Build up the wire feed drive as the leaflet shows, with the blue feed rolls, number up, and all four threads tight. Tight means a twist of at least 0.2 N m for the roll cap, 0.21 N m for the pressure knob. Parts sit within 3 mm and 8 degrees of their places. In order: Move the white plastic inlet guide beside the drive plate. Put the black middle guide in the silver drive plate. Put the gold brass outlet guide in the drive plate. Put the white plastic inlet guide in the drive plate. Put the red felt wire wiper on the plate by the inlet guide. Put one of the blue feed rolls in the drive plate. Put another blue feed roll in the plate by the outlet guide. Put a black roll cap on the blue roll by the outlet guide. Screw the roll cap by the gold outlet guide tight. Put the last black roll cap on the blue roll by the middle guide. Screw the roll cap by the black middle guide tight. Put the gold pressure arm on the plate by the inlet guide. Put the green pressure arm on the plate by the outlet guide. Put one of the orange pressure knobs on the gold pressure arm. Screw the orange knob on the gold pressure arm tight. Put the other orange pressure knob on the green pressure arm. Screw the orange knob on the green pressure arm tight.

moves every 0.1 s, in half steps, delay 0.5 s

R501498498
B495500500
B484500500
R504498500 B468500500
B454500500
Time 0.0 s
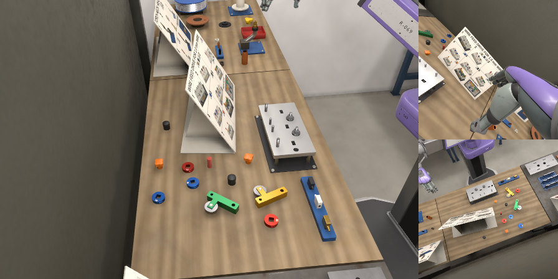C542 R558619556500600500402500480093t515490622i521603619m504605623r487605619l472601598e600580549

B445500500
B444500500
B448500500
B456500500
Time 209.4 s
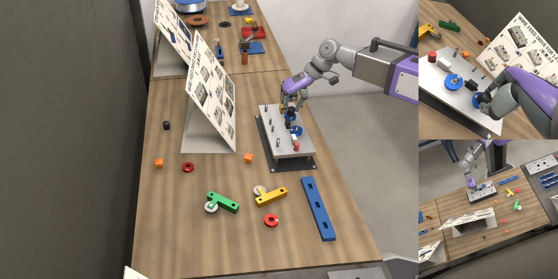C542 R564683491500600500400500492009t514526622i516566623m506534582r492530576l483531565e606631477

Rt495509500i504492499
Rt504510499i497490498
Rt509512498i493488497
R501500498t511508499
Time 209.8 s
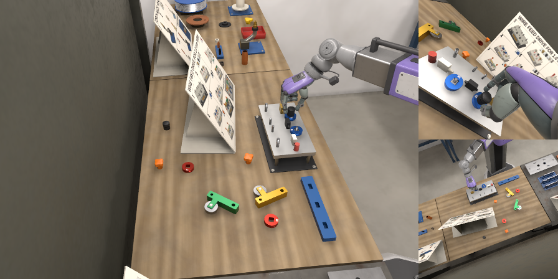C542 R564683491500600500400500492009t504526622i527566623m506534582r492530576l483531565e606631477

Ri495493498
Rt511507499i495493498
Rt511507498i494493498
Rt512508497i494493497
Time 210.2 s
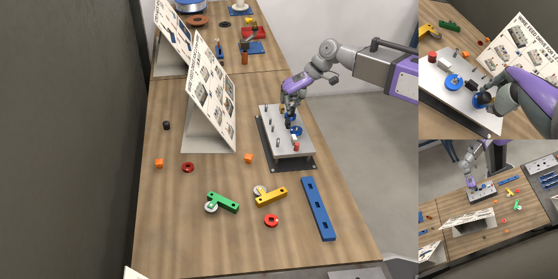C542 R564683491500600500400500492000t500534622i529557622m506535582r492530576l483531565e606631477

Rt513508497i494492497
Rt513509497i494491497
Rt512510496i495490497
Rt511512496i496489497
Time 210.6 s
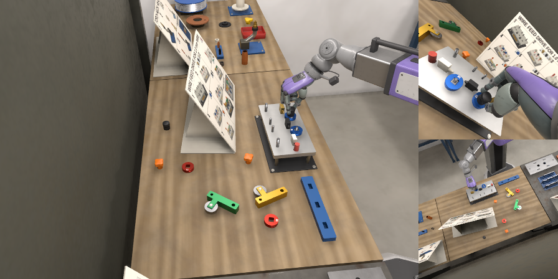C542 R564683491500600500400500492000t502533622i526559622m506534582r492530576l483531565e606631477

Rt505500500i497501500
Rt503497500i499503500
Rt501496500i500504500
Rt498497500i502503500
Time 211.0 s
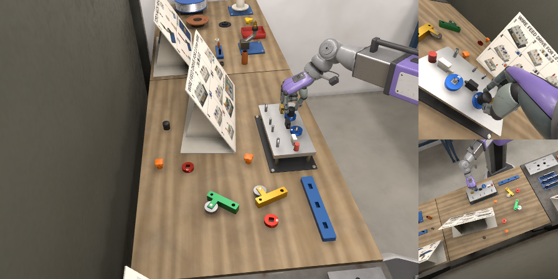C542 R564683491500600500400500492005t510528622i519564623m506534582r492530576l483531565e606631477

Rt492500500i508500500
Rt487504500i513496500
Rt486508500i513493500
Rt492508499i508492499
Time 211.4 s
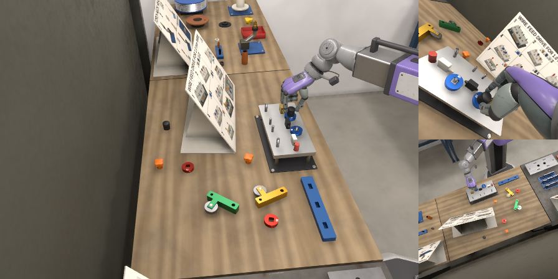C542 R564683490500600500400500492010t514525622i516567623m506534582r492530576l483531565e606631477

Rt501509499i500491498
Rt507511499i494489498
Rt509512498i492489497
Rt510508499i495492498
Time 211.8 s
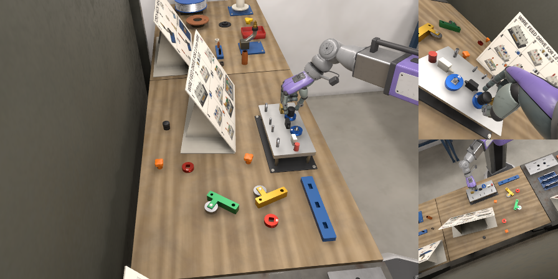C542 R564683490500600500400500492006t501528622i529565623m506534582r492530576l483531565e606631477

R500500500t510507499i495493498
Rt511507498i495493498
Rt512508498i494493498
Rt512508497i494493497
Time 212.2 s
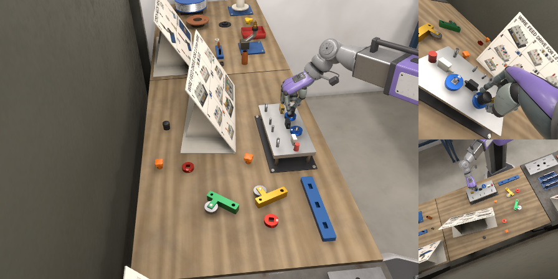C542 R564683490500600500400500492000t500534622i528557622m506535582r492530576l483531565e606631477

Rt513509497i494492497
Rt512511496i494491497
Rt511512496
hold
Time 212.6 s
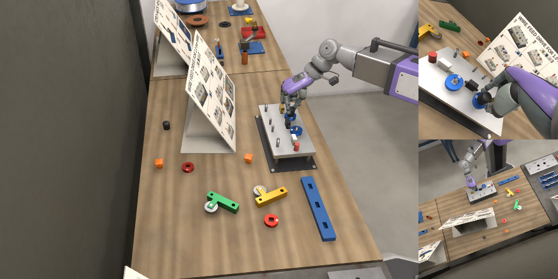C542 R564683490500600500400500492000t503531622i525559622m506534582r492530576l483531565e606631477

Rt502499499i498502500
Rt500496499i499505500
Rt499496500i500504500
Rt495498500i506502500
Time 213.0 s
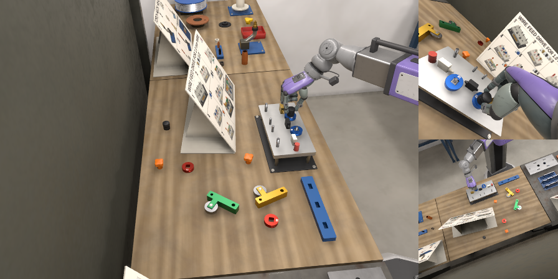C542 R564683490500600500400500492006t512528622i517564623m506534582r492530576l483531565e606631477

Rt488502500i511498500
Rt486507500i514494500
Rt489509500i510492499
Rt497509500i503492499
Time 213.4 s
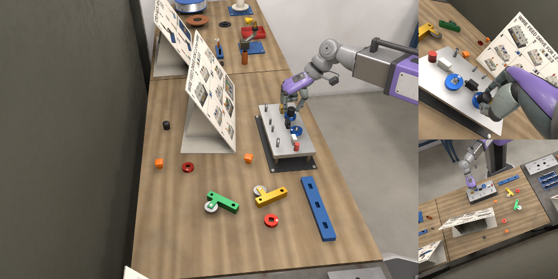C542 R564683491500600500400500492011t514525622i516568623m506534582r492530576l483531565e606631477

Rt505510499i496490498
Rt509512498i493488497
Rt510508499i494492498
Rt510507499
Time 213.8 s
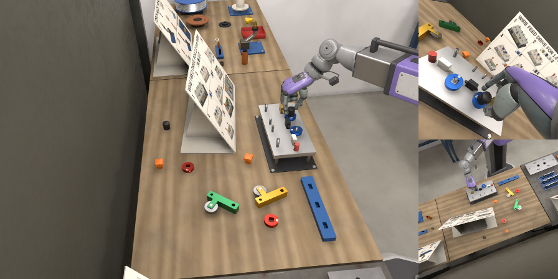C542 R564683491500600500400500492004t499530622i531563623m506534582r492530576l483531565e606631477

Rt511507499i495493498
Rt511508498i495493498
Rt512508497i494493497
Rt513509496i494492497
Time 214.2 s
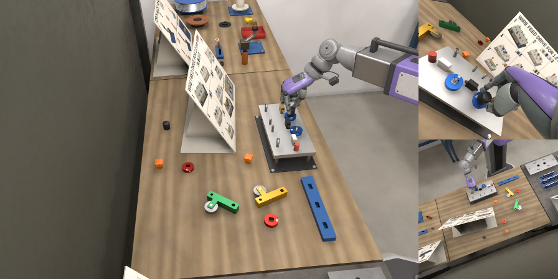C542 R564683491500600500400500492000t501534622i528558622m506535582r492530576l483531565e606631477

Rt513510496i494491497
Rt511511496i495490497
Rt510512496
Rt504500500i498501500
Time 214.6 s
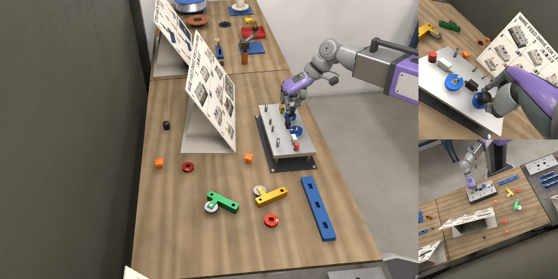C542 R564683490500600500400500492001t504531622i524561623m506534582r492530576l483531565e606631477

Rt502497500i499504500
Rt501496500i500504500
Rt497497500i503503500
Rt491500500i509500500
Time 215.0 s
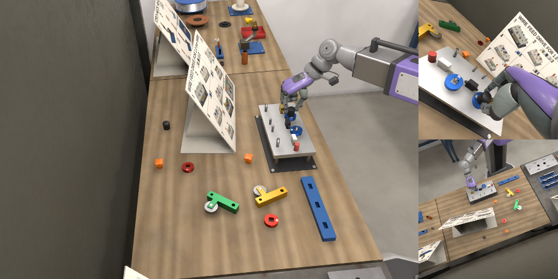C542 R564683491500600500400500492006t512528622i516564622m506534582r492530576l483531565e606631477

Rt486505500i513495500
Rt487508500i513492500
Rt493509499i506492499
Rt502510499i498491498
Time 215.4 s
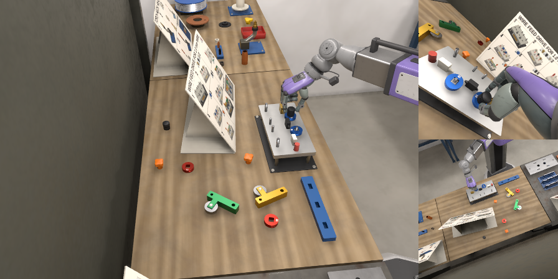C542 R564683491500600500400500492012t513524622i517568623m506534582r492530576l483531565e606631477

Rt508512498i493489497
Rt509511498i493489497
Rt510507499i495492498
R500500500t510507499i496493498
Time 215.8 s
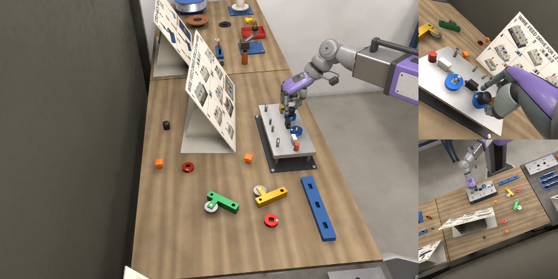C542 R564683491500600500400500492002t498531622i532561622m506534582r492530576l483531565e606631477

Rt511507499i496493498
Rt511508498i495493498
Rt511508498i495492498
Rt511508497i495492497
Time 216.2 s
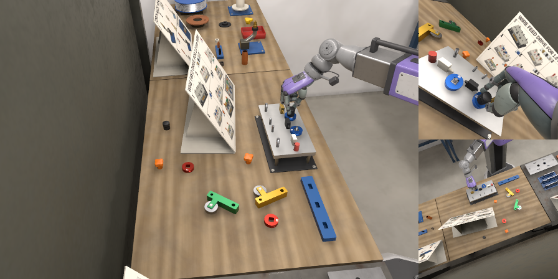C542 R564683490500600500400500492000t501534622i528558622m506535581r492530576l483531565e606631477

Rt511509497i495491497
hold
R501500498i497491497
Rt502498500i500504500
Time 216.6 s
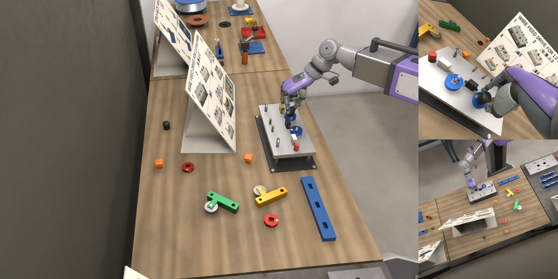C542 R564683491500600500400500492001t504532622i525561623m506534582r492530576l483531565e606631477

Rt500496500i501506500
Rt498497500i502504500
Rt495500500i505501500
Rt492503500i508497500
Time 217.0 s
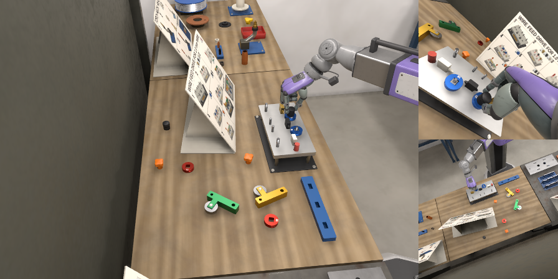C542 R563683491500600500400500492004t508529622i521562623m506534582r492530576l483531565e606631477

Rt491506500i509494500
Rt494507499i505493499
Rt501508499i500492499
Rt507510499i494490498
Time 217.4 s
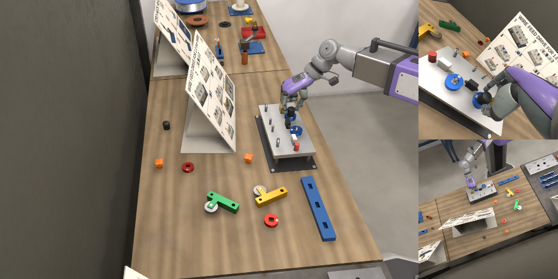C542 R564683491500600500400500492010t506526622i523567623m506534582r492530576l483531565e606631477

Rt510512498i493489497
Rt510508500i495492498
Ri496493498
Rt510508499
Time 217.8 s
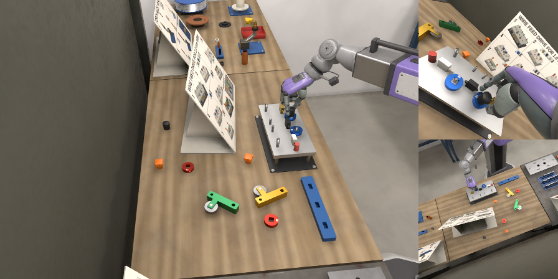C542 R564683491500600500400500492000t498533622i531559622m506534582r492530576l483531565e606631477

Ri496493498
hold
Ri496493498
Rt510508498
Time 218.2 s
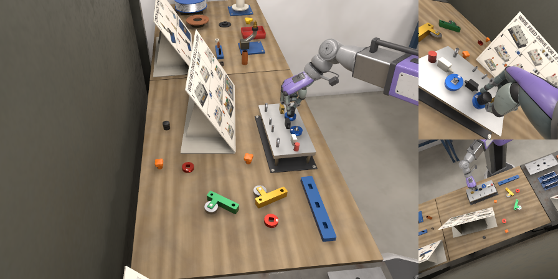C542 R564683490500600500400500492000t501533622i528557622m506535582r492530576l483531565e606631477

hold
hold
Rt506510498
Rt502504499i500498499
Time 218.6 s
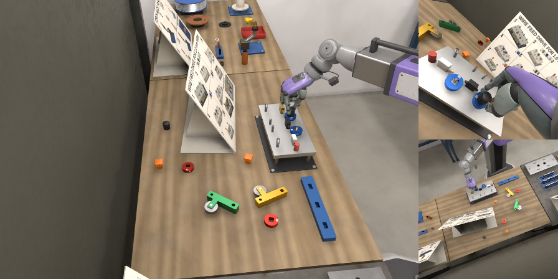C542 R564683490500600500400500492000t501533622i527558622m506534582r492530576l483531565e606631477

Rt498498500i503504500
Rt498497500i503505500
Rt502495500i499506500
Rt508494500i493506500
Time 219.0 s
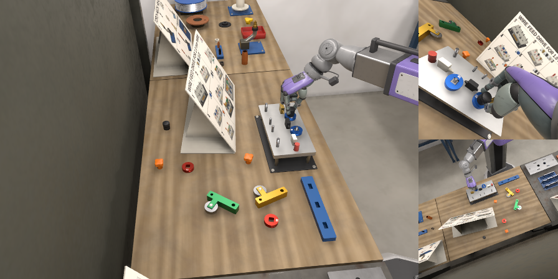C542 R564683491500600500400500492000t502532622i526559622m506534582r492530576l483531565e606631477

Rt512494500i489505500
Rt501500500i499500500
Rt500501500i500500501m500501501
Rt505500500i495502501m500502505r500501502l499501504
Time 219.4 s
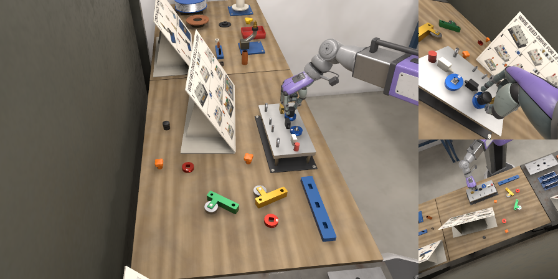C542 R564683491500600500400500492005t501529622i529564622m506534582r492530576l483531565e606631477

Rl499501506
Rt505505500i494504500
Rt502506500i498499500
Rt501503500i499495500
